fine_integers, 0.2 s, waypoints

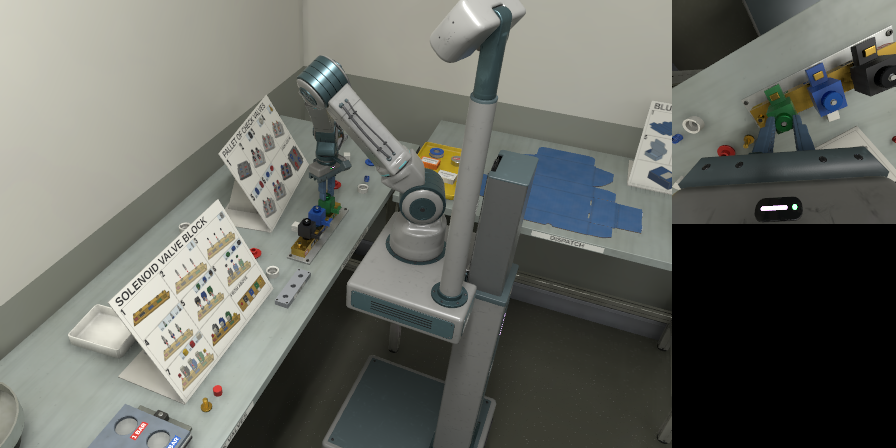R 409 -166 104, 0 0 -100, 33 94 0, 25. Base. Camera -262 1230 1148, 33 -73 -60, -91 -42 1
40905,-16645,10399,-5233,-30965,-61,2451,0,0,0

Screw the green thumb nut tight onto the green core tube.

40977,-16711,10393,-6743,-30691,-65,3951,-1,-2,-2
